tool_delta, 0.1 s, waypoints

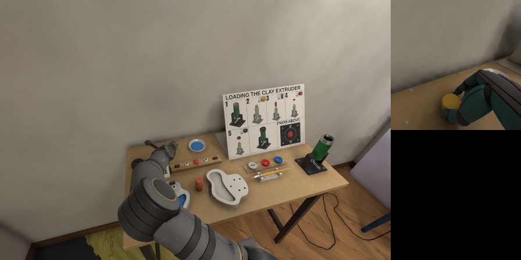R -138 620 582, -44 81 39, 66 0 75, 15, tips 13 19 104, 13 58 105, 5 36 60. Base. Camera 637, 0 64 76, 100 0 0

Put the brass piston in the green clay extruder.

R507500490500500501486t501517495i502483495m500500496 B500500500
